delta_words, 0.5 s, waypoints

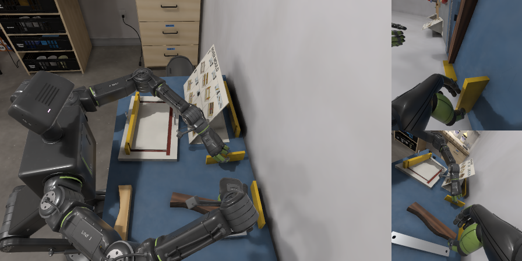R 110 706 311, 1 100 0, 12 0 99, 35, tips 15 22 124, 21 71 125, 4 72 125, -12 72 121, -28 74 109. L 156 885 609, 69 71 13, -18 0 98, 34, tips 15 -22 124, 23 -71 125, 7 -71 126, -10 -40 66, -22 -39 60. Base. Camera 946, 3 77 64, 100 -4 0

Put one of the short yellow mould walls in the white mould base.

R away 1 ccw 1 open 1t500500500i500501500m500500500r500500500l500500500 L right 5 down 27 away 3 tipaway 0 open 1t500500500i500499500m500499499r500500500l500500500 B500500500
